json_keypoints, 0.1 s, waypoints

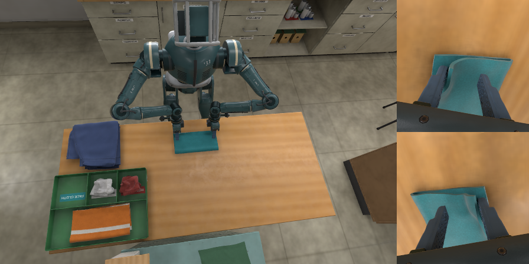R 345 -112 33, 41 0 -91, -91 0 -41, 44. L 350 119 31, 41 1 -91, 91 0 41, 44. Base. Camera 854 -139 1323, -37 12 -92, 11 99 8
{"right": {"points": [295.9, -111.6, 142.8, 374.0, -111.6, 46.3, 315.8, -111.8, 20.3]}, "left": {"points": [301.7, 118.5, 140.7, 379.6, 119.2, 44.0, 321.1, 119.0, 18.0]}, "base": [0.0, 0.0, 0.000]}

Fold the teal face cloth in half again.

{"right": {"points": [295.3, -111.5, 144.3, 370.7, -111.0, 45.6, 311.8, -111.6, 21.2]}, "left": {"points": [296.2, 117.1, 140.9, 374.0, 117.9, 44.1, 315.4, 117.8, 18.2]}, "base": [0.0, 0.0, 0.001]}
